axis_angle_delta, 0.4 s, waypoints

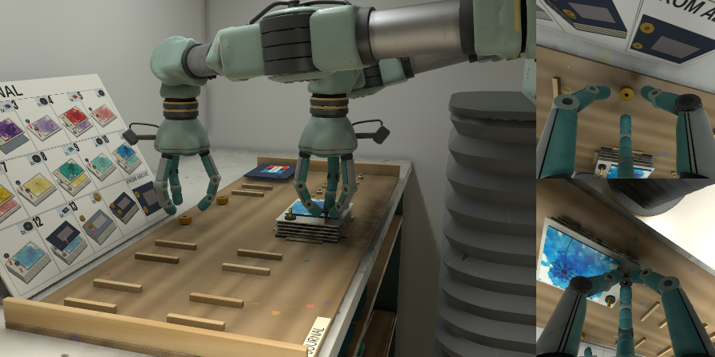R 395 54 64, 0 0 -100, -1 100 0, 14, tips 0 -14 147, 13 7 147, -14 8 146. L 651 56 50, 0 0 -100, 72 -69 0, 48, tips 0 32 147, 27 -16 147, -28 -16 147. Base. Camera 201 937 325, 31 -92 -23, -95 -32 0

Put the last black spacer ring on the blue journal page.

right position: -0.1 0.0 -0.2; rotation: 0.46 -0.41 0.79 0.5; gripper: 0.1; thumb: -0.1 0.5 -0.2; index: -0.5 -0.2 -0.2; middle: 0.6 -0.5 -0.4
left position: 0.0 0.0 0.0; rotation: 1.00 0.08 -0.04 0.1; gripper: 4.8; thumb: 0.0 0.1 0.0; index: 0.0 0.0 0.0; middle: 0.0 0.0 0.0
base: 0.0 0.0 0.0
